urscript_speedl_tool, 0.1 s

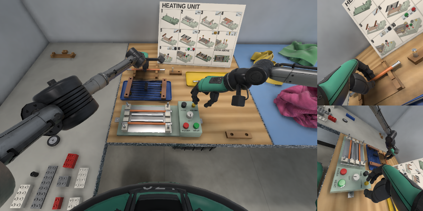R 168 456 330, 0 100 0, -86 0 52, 22, tips 15 28 125, 23 66 125, 7 65 125, -10 40 66, -22 39 59. L -73 536 618, 0 98 18, -2 18 -98, 3, tips 15 -38 124, 24 -56 126, 6 -56 125, -10 -40 61, -21 -40 55. Base. Head 0 52. Camera 1363, 0 82 57, 100 0 0

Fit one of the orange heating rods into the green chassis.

speedl(in_tool([0.000, 0.000, 0.000, 0.00, 0.00, 0.00]), a=5) # right
rq_move(197) # right
set_thumb([0.000, 0.000, 0.000]) # right
set_index([0.000, 0.000, 0.000]) # right
set_middle([0.000, 0.000, 0.000]) # right
set_ring([0.000, 0.000, 0.000]) # right
set_little([0.000, 0.000, 0.000]) # right
speedl(in_tool([0.000, -0.005, -0.029, 0.00, 0.00, 0.00]), a=5) # left
rq_move(255) # left
set_thumb([0.000, 0.000, 0.000]) # left
set_index([0.000, 0.000, 0.000]) # left
set_middle([0.000, 0.000, 0.000]) # left
set_ring([0.000, 0.000, 0.000]) # left
set_little([0.000, 0.000, 0.000]) # left
set_base([0.000, 0.000, 0.00])
set_head([0.00, 0.00])
